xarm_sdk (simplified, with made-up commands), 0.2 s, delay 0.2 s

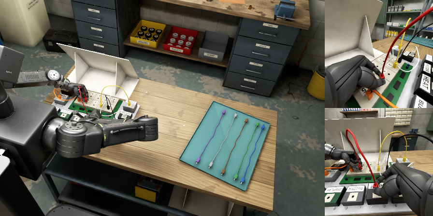R 434 -22 89, 23 63 -74, 94 -34 0, 1, tips 12 29 104, 13 48 105, 6 38 53, -8 36 47, -19 35 43. L 557 69 64, -34 -60 -73, -87 49 0, 1, tips 13 -30 105, 13 -49 105, 6 -38 53, -8 -36 47, -19 -35 43. Base. Camera -364 -618 1214, 65 17 -74, 31 -95 5
right.set_servo_cartesian([433.7, -21.9, 88.9, 179.9, -42.1, 70.4])
right.set_gripper_position(15)
right.move_thumb(11.7, 29.0, 104.4)
right.move_index(13.3, 48.4, 105.3)
right.move_middle(5.5, 37.7, 52.6)
right.move_ring(-8.3, 36.1, 46.9)
right.move_little(-18.5, 34.7, 42.9)
left.set_servo_cartesian([556.9, 68.8, 64.5, -179.9, -43.2, -119.6])
left.set_gripper_position(8)
left.move_thumb(12.9, -30.2, 104.5)
left.move_index(13.2, -49.3, 105.3)
left.move_middle(5.7, -37.8, 52.9)
left.move_ring(-8.3, -36.2, 47.0)
left.move_little(-18.6, -34.8, 42.9)
base.move(0.0, 0.0, 0.0)

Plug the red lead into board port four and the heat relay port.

right.set_servo_cartesian([434.0, -22.0, 88.6, 179.9, -42.1, 70.5])
right.set_gripper_position(0)
right.move_thumb(13.7, 40.0, 100.4)
right.move_index(15.5, 36.8, 101.1)
right.move_middle(5.5, 37.7, 52.5)
right.move_ring(-8.3, 36.2, 46.7)
right.move_little(-18.3, 34.7, 42.9)
left.set_servo_cartesian([557.1, 69.2, 59.4, -179.9, -43.2, -119.6])
left.set_gripper_position(4)
left.move_thumb(14.6, -43.4, 100.5)
left.move_index(15.0, -37.2, 100.9)
left.move_middle(5.7, -38.0, 53.6)
left.move_ring(-8.3, -36.3, 46.8)
left.move_little(-17.9, -35.0, 43.6)
base.move(0.0, 0.2, 0.0)
